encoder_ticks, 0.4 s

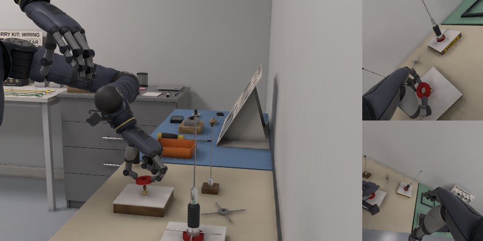R joints 112 28 -77 104 -101 98 -106, 510 -61 348, 0 0 -100, 100 0 0, 96, tips 15 -12 123, 21 106 124, 4 106 125, -13 107 122, -28 104 102. L joints 69 41 -78 111 39 -83 74, 559 146 58, 0 0 -100, -100 -10 0, 22, tips 17 -21 107, 17 -72 108, 6 -45 63, -10 -43 56, -22 -42 51. Torso joints 681. Camera 1081 -709 450, -43 87 -23, 89 45 1
3323,2371,1168,3236,893,3168,840,96,15,-12,123,21,106,124,4,106,125,-13,107,122,-28,104,102,2829,2518,1164,3306,2494,1108,2887,22,17,-21,107,17,-72,108,6,-45,63,-10,-43,56,-22,-42,51,681

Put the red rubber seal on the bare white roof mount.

3323,2371,1168,3236,894,3168,839,96,15,-12,123,21,106,124,4,106,125,-13,107,122,-28,104,102,2828,2505,1162,3290,2491,1115,2880,8,17,-28,104,18,-65,105,6,-45,63,-10,-43,55,-21,-42,51,681
